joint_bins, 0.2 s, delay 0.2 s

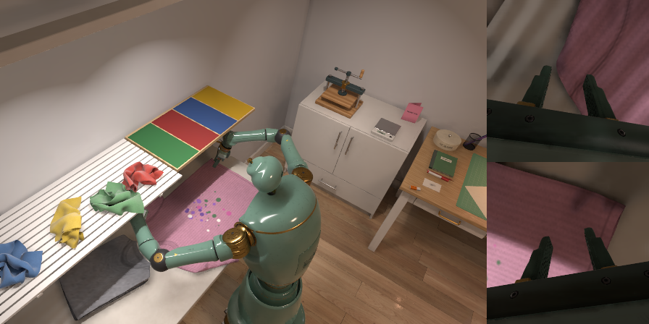R joints 108 43 -102 86 114 -67 25, 645 -205 847, 26 30 -92, 58 -81 -10, 45. L joints 80 52 -57 77 107 -88 -17, 662 341 847, 34 -29 -89, -85 -50 -16, 45. Torso joints 199. Base. Camera -328 868 2302, 41 -58 -70, -76 -64 8

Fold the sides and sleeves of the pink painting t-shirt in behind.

121 124 137 107 135 124 92 105 130 125 126 124 128 129 151 105 128 128 128 128
